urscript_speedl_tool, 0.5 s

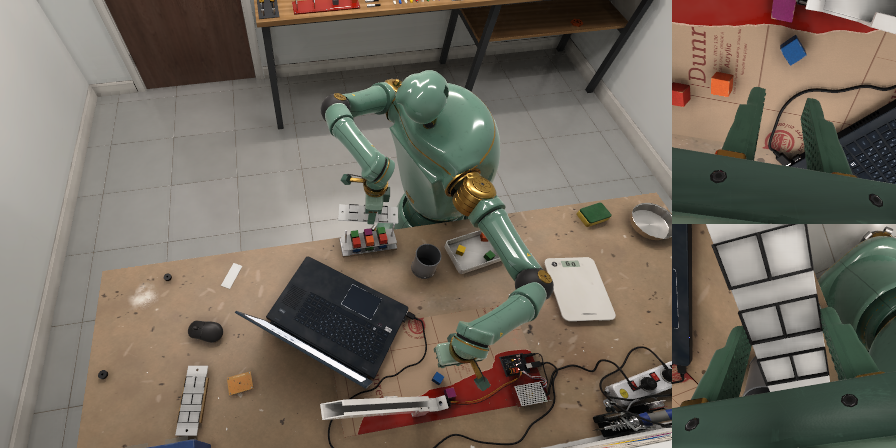R 110 1064 707, -1 100 1, 5 -1 100, 57. L 305 1125 269, 0 100 0, -99 0 -15, 31. Base. Camera 2036, 0 85 53, 100 0 0

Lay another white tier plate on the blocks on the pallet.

speedl(in_tool([-0.034, -0.060, 0.109, 0.02, 0.00, -0.37]), a=5) # right
rq_move(146) # right
speedl(in_tool([0.000, 0.000, 0.000, 0.00, 0.00, 0.00]), a=5) # left
rq_move(184) # left
set_base([0.000, 0.000, 0.000])
